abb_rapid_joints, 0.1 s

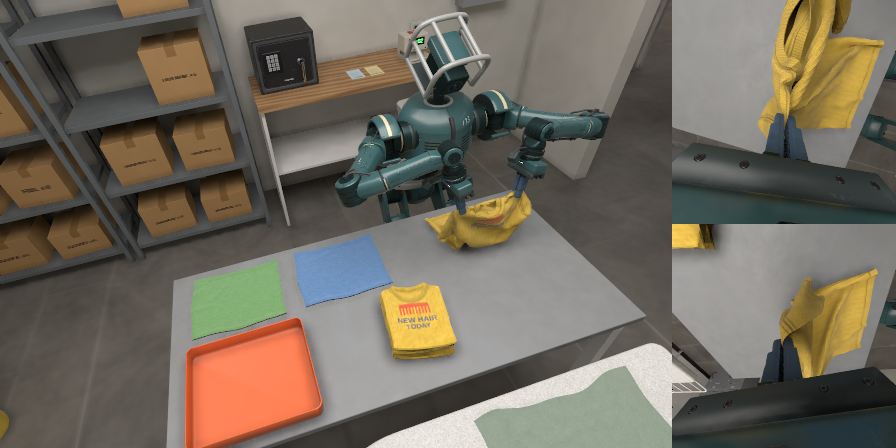R joints 92 40 -71 119 -85 93 -10, 391 -87 1005, 15 22 -96, -99 1 -15, 3. L joints 94 46 -72 123 -82 92 -10, 382 114 1005, 15 -22 -96, -99 -4 -14, 4. Torso joints 322. Base. Camera 1179 -643 1818, -72 14 -68, 27 96 -9
T_ROB_R: MoveAbsJ [92.3,39.6,-70.8,119.4,-84.6,93.3,-9.8], vmax, fine, tool0;
T_ROB_R: g_MoveTo 2.5;
T_ROB_L: MoveAbsJ [93.5,45.7,-71.7,122.7,-82.4,92.0,-10.3], vmax, fine, tool0;
T_ROB_L: g_MoveTo 3.8;
Set_torso [322.4];
Set_base [0.0,0.0,0.0];

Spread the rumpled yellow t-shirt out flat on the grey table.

T_ROB_R: MoveAbsJ [93.3,39.6,-69.9,120.2,-83.7,93.8,-9.1], vmax, fine, tool0;
T_ROB_R: g_MoveTo 0.4;
T_ROB_L: MoveAbsJ [94.7,45.8,-70.7,123.1,-81.5,92.8,-9.8], vmax, fine, tool0;
T_ROB_L: g_MoveTo 0.0;
Set_base [-0.2,0.3,0.0];
